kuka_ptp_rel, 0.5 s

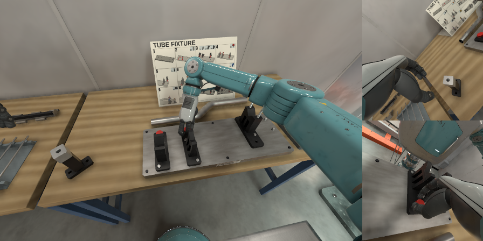R joints 85 19 -81 64 113 -97 -101, 483 -98 912, 0 -1 -100, -84 54 -1, 19, tips 25 35 122, 24 67 125, 4 71 126. L joints 143 93 -108 131 88 -79 30, 396 360 1098, 0 0 -100, -98 17 0, 47, tips 15 -16 125, 24 -77 126, 6 -78 125. Torso joints 285. Base. Camera 154 -14 1338, 66 -11 -75, -17 -99 0

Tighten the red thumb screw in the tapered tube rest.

R: PTP_REL {A1 1.61, A2 -6.56, A3 -1.90, A4 -8.46, A5 -2.62, A6 -8.42, A7 -15.19}
R: GRIP(21.9)
R: SET_thumb({thumb_x -3.5, thumb_y 3.5, thumb_z 0.9})
R: SET_index({index_x -3.4, index_y -4.3, index_z 0.9})
R: SET_middle({middle_x -0.1, middle_y -10.9, middle_z -0.3})
L: PTP_REL {A1 0.05, A2 -0.08, A3 0.06, A4 0.00, A5 0.05, A6 -0.07, A7 0.07}
L: GRIP(47.3)
SET_base({forward 0.0, left 0.1, turn_left 0.00})
